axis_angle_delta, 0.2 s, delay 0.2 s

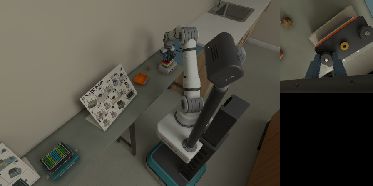R 542 -328 1020, 0 0 -100, -40 -92 0, 25. Base. Camera -185 663 1947, 48 -44 -75, -68 -73 0

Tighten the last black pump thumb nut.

position: 0.0 0.0 0.0; gripper: 4.0
base: 0.0 0.0 0.0
